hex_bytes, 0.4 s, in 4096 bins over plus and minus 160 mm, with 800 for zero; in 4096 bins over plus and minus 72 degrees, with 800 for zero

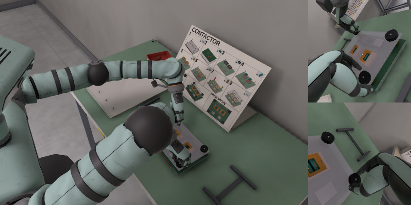R 89 729 440, 0 100 1, 76 1 -65, 12, tips 12 22 104, 13 56 105, 5 38 53. L 89 729 643, 0 100 -1, -30 1 95, 27, tips 13 -12 104, 13 -67 105, 5 -37 62. Base. Camera 1647, 0 70 71, 100 0 0

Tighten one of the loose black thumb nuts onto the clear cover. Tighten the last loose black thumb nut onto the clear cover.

800800800800800800C7C7E078F80F7FA87080F800800800800800800800800800AA1800800800800800800800800800800800800
